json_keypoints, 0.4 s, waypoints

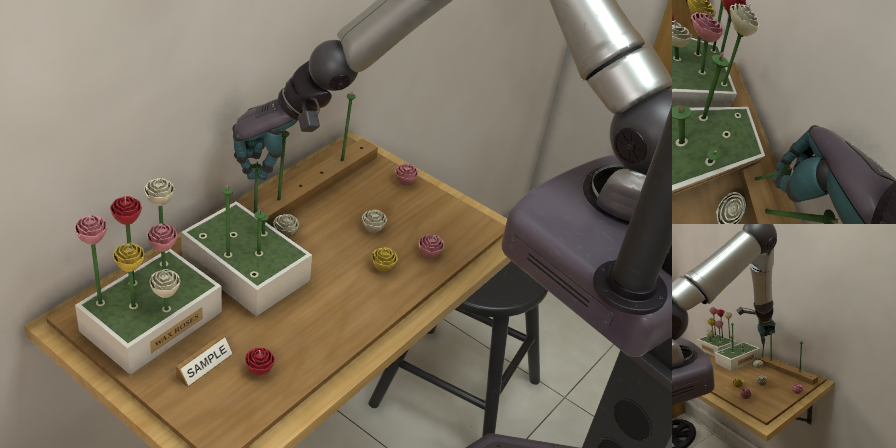R 557 298 901, 0 0 -100, 64 77 0, 0, tips 15 38 124, 16 54 126, 6 43 70, -10 40 62, -21 39 56. Base. Camera -476 985 1848, 58 -49 -65, -59 -80 7
{"arm": {"points": [556.9, 298.6, 1020.8, 550.8, 290.6, 900.8, 563.6, 306.0, 900.8], "thumb": [14.8, 37.8, 123.9], "index": [16.2, 54.5, 125.7], "middle": [6.4, 43.4, 70.0], "ring": [-9.7, 40.3, 62.0], "little": [-20.9, 39.2, 56.5]}, "base": [0.0, 0.0, 0.000]}

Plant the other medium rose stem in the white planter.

{"arm": {"points": [556.4, 298.5, 1024.6, 550.2, 290.4, 904.6, 563.2, 305.9, 904.6], "thumb": [15.0, 44.0, 122.1], "index": [17.2, 47.7, 123.6], "middle": [6.5, 43.9, 67.0], "ring": [-9.7, 41.2, 59.5], "little": [-21.0, 40.3, 54.1]}}
